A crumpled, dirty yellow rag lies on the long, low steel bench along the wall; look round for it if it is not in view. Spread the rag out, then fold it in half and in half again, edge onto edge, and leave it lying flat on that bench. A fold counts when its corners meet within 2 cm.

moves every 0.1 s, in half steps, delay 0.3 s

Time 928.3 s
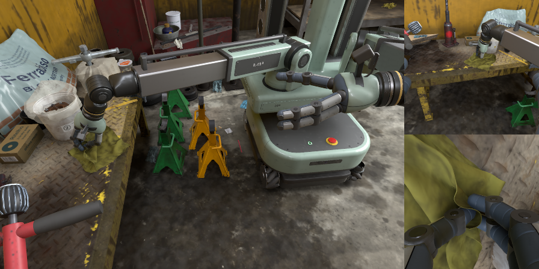C543 R395639392450587500413450501000t500496646i512504647m488506648e447588404 L536566348404518520520500598126t500575645i512426647m488426647e605562358

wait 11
R502484501501500503500
R507466500500500507500
R514454499501504514500
R521450496501510522500
R524452495500514523500
R526454495502516524500
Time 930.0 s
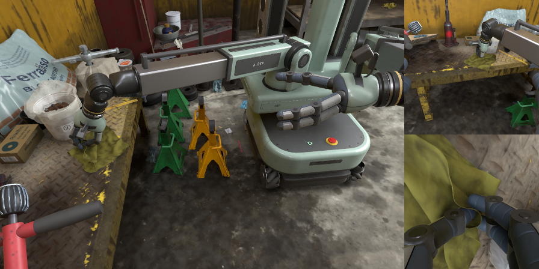C543 R395636392448586500414448501000t500496646i512504647m488506648e448587404 L536566348404518520520500598126t500575645i512426647m488426647e605562358

R529458494503518527500
R533458491504520528500
R535460492503522530500
R536460491505524531500
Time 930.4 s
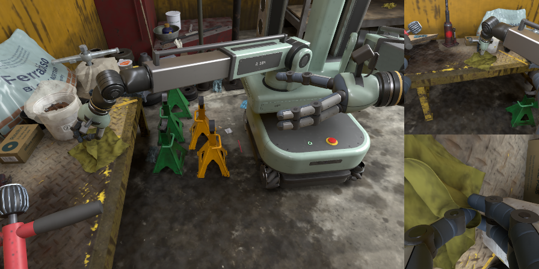C543 R399628391438578505422438507000t500496646i512504647m488506648e457584402 L536566348404518520520500598126t500575645i512426647m488426647e605562358

R538464490506526529500
R539468488507526527500
R530476492507520520500
hold
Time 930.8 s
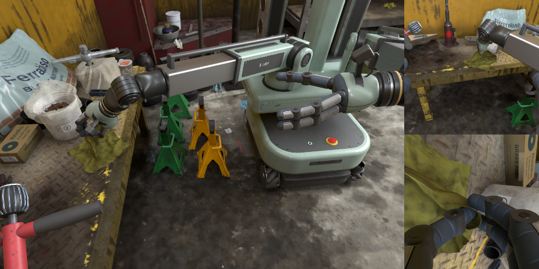C543 R404622390427567516435425514000t500496646i512504647m488505648e468584396 L536566348404518520520500598126t500575645i512426647m488426647e605562358

hold
hold
hold
hold
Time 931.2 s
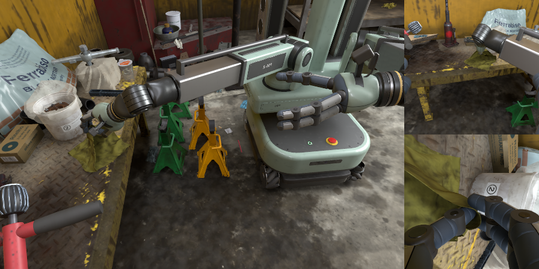C543 R408618389423558525445418518000t500496646i512504647m488505648e475586390 L536566348404518520520500598126t500575645i512426647m488426647e605562358

hold
R514498499500506504500
R527500502502512508500
R540504503502514508500
R543510506503514506500
R542518508503512506500
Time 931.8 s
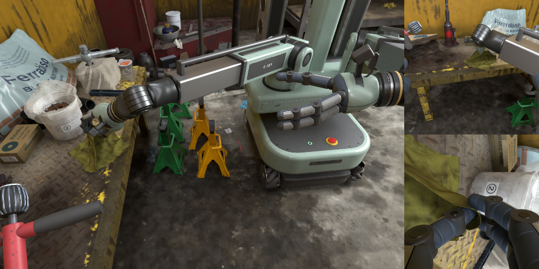C543 R409618389422557526446418518000t500496646i512504647m488505648e475586389 L536566348404518520520500598126t500575645i512426647m488426647e605562358

R539526509503512506500
R534530509503512506500
R530530508504512505500
R520520505502510504500
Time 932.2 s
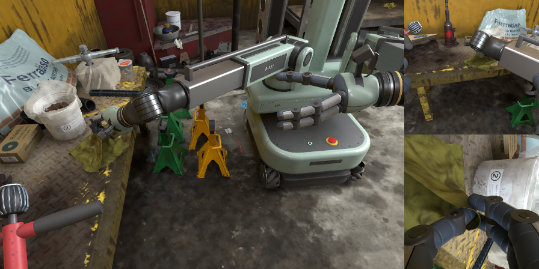C543 R415620390422554533451416521000t500496646i512504647m488505648e481590387 L536566348404518520520500598126t500575645i512426647m488426647e605562358

hold
hold
hold
R500498500
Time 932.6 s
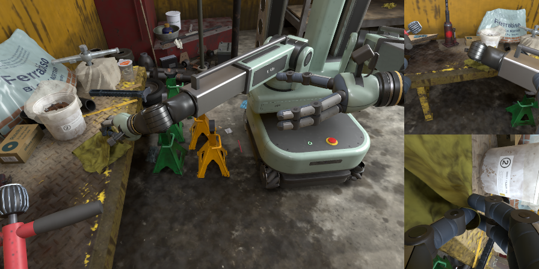C543 R420625392423550539455414523000t500496646i512504647m488505648e485596385 L536566348404518520520500598126t500575645i512426647m488426647e605562358

hold
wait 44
R512510500
R521524500
R526534499
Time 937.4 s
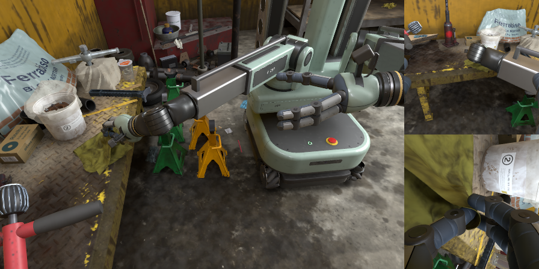C543 R421626392423550540455413523000t500496646i512504647m488505648e485596385 L536566348404518520520500598126t500575645i512426647m488426647e605562358

R526538499
R524538498
R522534499
R514524499
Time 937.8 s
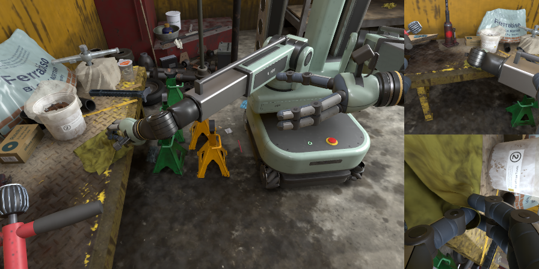C543 R423630392423550540456413523000t500496646i512504647m488505648e488599385 L536566348404518520520500598126t500575645i512426647m488426647e605562358

hold
hold
hold
hold
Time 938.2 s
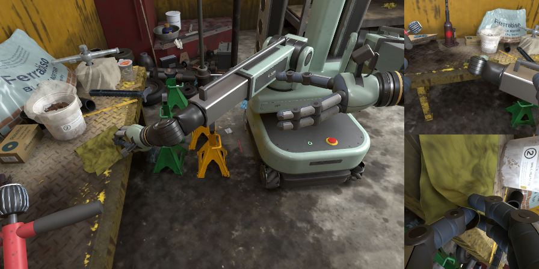C543 R427636392423550540456413523000t500496646i512504647m488505648e491604385 L536566348404518520520500598126t500575645i512426647m488426647e605562358

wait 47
R502496501t500519489i500485492m500484492
R502494501t500504495i500498496m500496496
R499492502t500489499i500511499m500509499
R499490502t500484500i500514500m500513499
R497490501t500483501i500516501m500515500
R497490501t500491501i500509501m500509501
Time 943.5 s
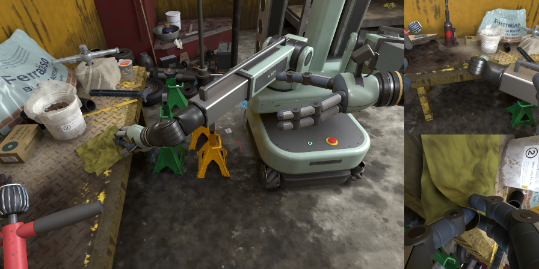C543 R427636392423550540455413523000t500495645i512505646m488506647e491605385 L536566348404518520520500598126t500575645i512426647m488426647e605562358

R496490502i500503500m500503500
R496490502
R496490502t500501500
R499490502
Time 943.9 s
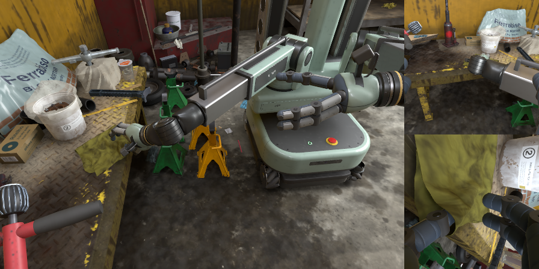C543 R426635392423550540455413523023t500479645i512520647m488519647e491604385 L536566348404518520520500598126t500575645i512426647m488426647e605562358

R499492502
hold
hold
hold
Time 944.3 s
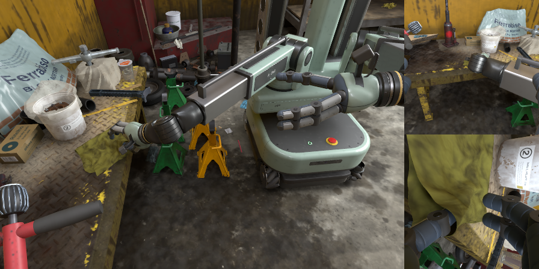C543 R426633392423550540455413523022t500480645i512520647m488519646e490603386 L536566348404518520520500598126t500575645i512426647m488426647e605562358

R508502498
R515506497
R525508494
R532508493
R538504490
R544500489
